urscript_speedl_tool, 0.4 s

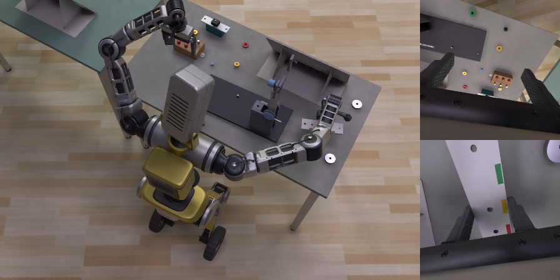R 503 1751 933, 1 100 0, -16 1 -99, 54. L -133 1353 1079, 0 100 0, -89 0 46, 110. Base. Camera 1826, -1 90 44, 100 1 0

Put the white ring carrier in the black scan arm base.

speedl(in_tool([-0.040, 0.067, -0.070, 0.00, -0.01, -0.74]), a=5) # right
rq_move(154) # right
speedl(in_tool([0.000, 0.000, 0.000, 0.00, 0.00, 0.00]), a=5) # left
rq_move(0) # left
set_base([0.000, 0.000, 0.000])
